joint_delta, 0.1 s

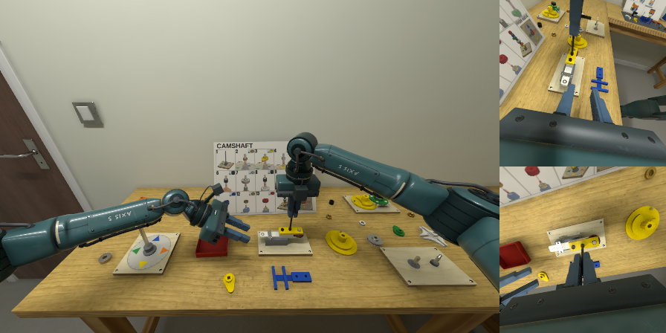R joints 84 30 -75 89 -95 102 56, 500 -134 961, -1 0 -100, 1 -100 0, 4. L joints 74 43 -86 101 -58 41 -55, 457 8 925, 0 -85 -53, -100 0 0, 30. Torso joints 356. Base. Camera 120 -1 1313, 89 -1 -46, -1 -100 0

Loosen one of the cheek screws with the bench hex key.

R497500498501498497500496 L500499500499500501500500 B500500500
